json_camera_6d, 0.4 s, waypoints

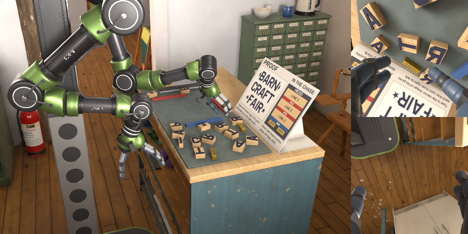R -118 176 1343, 27 83 49, 94 -33 3, 126, tips 0 -75 146, 12 74 147, -12 74 147. L 200 -24 1660, 49 79 37, -53 -6 84, 54, tips 0 36 145, 12 -35 146, -12 -35 146. Base. Camera 876, -1 -89 -47
{"right": {"position": [-0.118, 0.176, 1.343], "rotation": [-0.190, -0.456, 0.870, 0.944, -0.329, 0.033], "gripper": 0.126, "thumb": [0.000, -0.075, 0.146], "index": [0.012, 0.074, 0.147], "middle": [-0.012, 0.074, 0.147]}, "left": {"position": [0.200, -0.024, 1.660], "rotation": [-0.686, 0.614, -0.391, -0.534, -0.059, 0.844], "gripper": 0.054, "thumb": [0.000, 0.036, 0.145], "index": [0.012, -0.035, 0.146], "middle": [-0.012, -0.035, 0.146]}, "base": [0.000, 0.000, 0.000]}

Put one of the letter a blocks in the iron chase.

{"right": {"position": [-0.118, 0.176, 1.343], "rotation": [-0.190, -0.457, 0.869, 0.944, -0.329, 0.033], "gripper": 0.126, "thumb": [0.000, -0.075, 0.146], "index": [0.012, 0.074, 0.147], "middle": [-0.012, 0.074, 0.147]}, "left": {"position": [0.244, 0.036, 1.596], "rotation": [-0.967, 0.207, 0.150, 0.051, -0.418, 0.907], "gripper": 0.055, "thumb": [0.000, 0.036, 0.145], "index": [0.012, -0.036, 0.146], "middle": [-0.012, -0.036, 0.146]}, "base": [0.000, 0.000, 0.000]}
